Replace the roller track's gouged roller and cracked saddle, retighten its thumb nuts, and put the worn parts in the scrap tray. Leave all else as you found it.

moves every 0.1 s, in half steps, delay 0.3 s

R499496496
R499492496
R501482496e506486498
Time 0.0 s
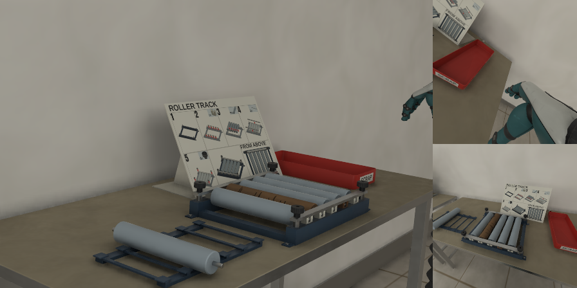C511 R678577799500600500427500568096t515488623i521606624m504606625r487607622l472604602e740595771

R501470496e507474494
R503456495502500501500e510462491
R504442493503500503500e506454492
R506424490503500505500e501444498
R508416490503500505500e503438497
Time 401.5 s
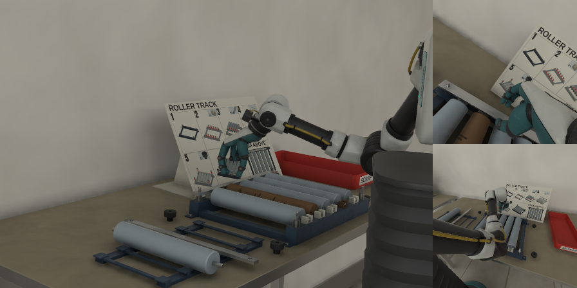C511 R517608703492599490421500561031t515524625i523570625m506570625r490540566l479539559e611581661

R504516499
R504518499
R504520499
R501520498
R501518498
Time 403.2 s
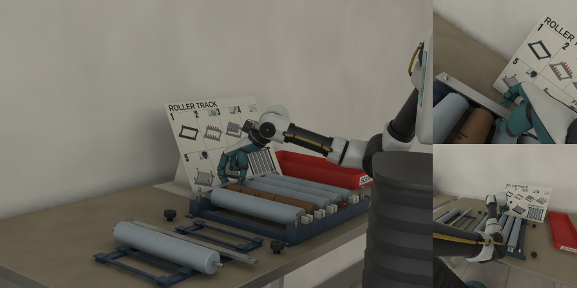C511 R518615703492599490421500561031t515524625i523570625m506570625r490540566l479539559e612582659

Rt500500499i500496500m501495500
Ri500496500m501495500
Ri500495500m500500499
Ri500495500
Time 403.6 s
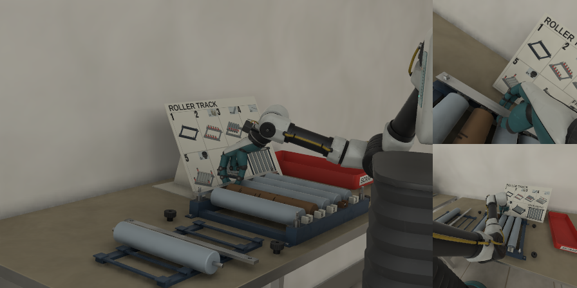C511 R518615703492599490421500561018t515530625i524564625m506563626r490540566l479539559e612582659

Ri500499500m500498499
Rt502521493i498492496m499489496r500500498l500500499
Rt505539483i497483492m499480491r500500497l501500497
Rt507548472i496476488m498476487r500500497
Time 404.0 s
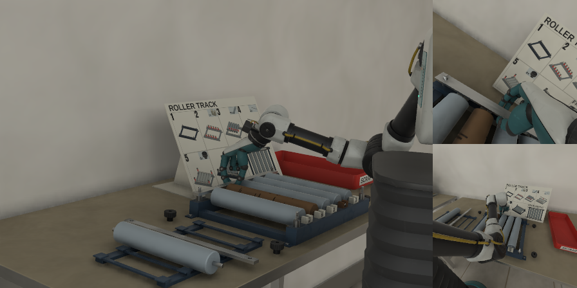C511 R518615703492599490421500561018t515528624i524560626m506562625r490540566l479539559e612582659

Rt507547473r500500497l501501497
Rm497476487r500500497
R501494496503500497500m497476486r500500497l500500498
R501490496507500494500r500500497l500500498
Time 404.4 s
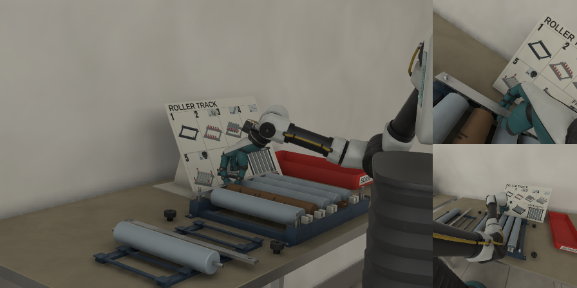C511 R518615703493599490421500561013t515531624i524560625m508560625r490540563l479539557e612582659

R499488496509500494500
R499488496509500494500m498475486r500501497l500501498
R501488496509500494500
R501488496507500494500
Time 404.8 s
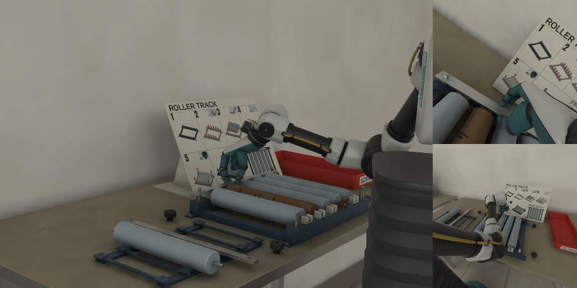C511 R518614703495600493421500562013t515532624i523560625m506560625r490540560l479540554e612583659

R501490496505500497500r500501499l500501499
R499492498
hold
Rm498475485r499501499l500501499
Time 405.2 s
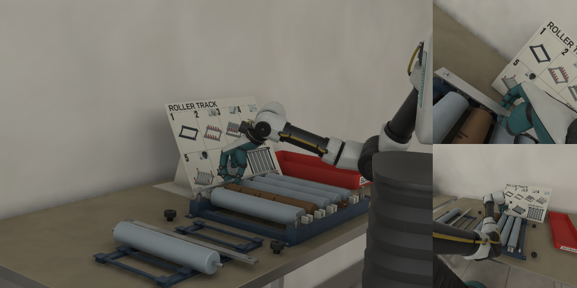C511 R518613703499600498421500562013t515532624i523560625m507560625r490541557l479541552e609583657

hold
hold
R501490498502500499500
R501486498
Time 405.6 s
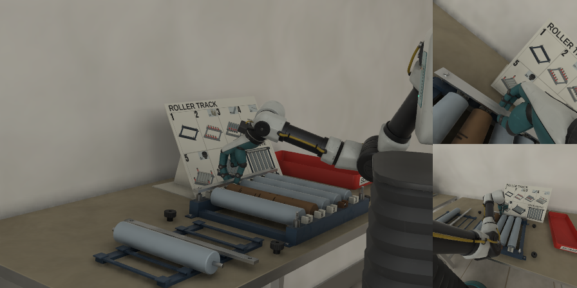C511 R517613703499600498421500562013t515532624i523560625m506560625r490542557l478542551e608583656

R501482498504500499500
R501482498503500497500
R501482496
R501482496501500498500
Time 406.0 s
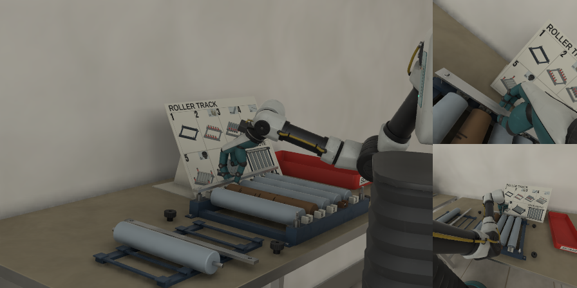C511 R518612703499600499421500561013t514532624i523560625m505560625r490542556l478542551e608583656

R501482498
R501482498504500499500
hold
hold
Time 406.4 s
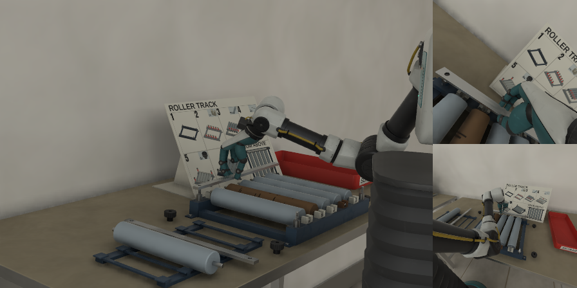C511 R518609703501600500421500561013t514532624i523560625m505560625r490542556l478542551e607583656

hold
hold
Rm499474484r500501499
hold
hold
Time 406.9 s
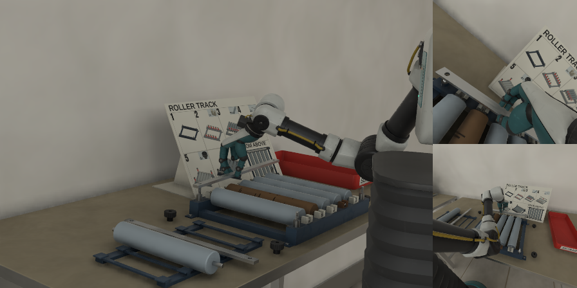C511 R518608703501600502421500561013t514532624i523560625m505560625r490542556l478542551e607583656

R501490498
R503486495
R506486492500500500500
R511488487
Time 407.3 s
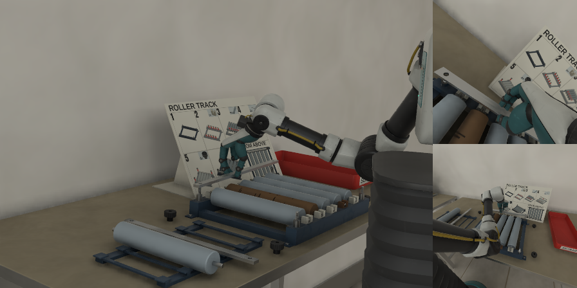C511 R518608703501600502421500561013t514531624i523560625m507560625r490543556l478542551e607583656

R516492481
R519494476
R519496476
R516496475
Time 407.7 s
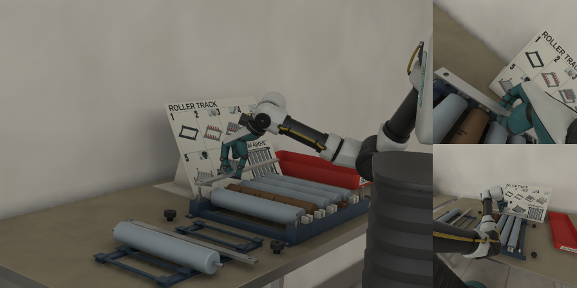C511 R519606702501600501421500561013t514531624i523560625m507560625r490543556l478542551e608583656

R514498476
R514498474
R512498474
R509498473
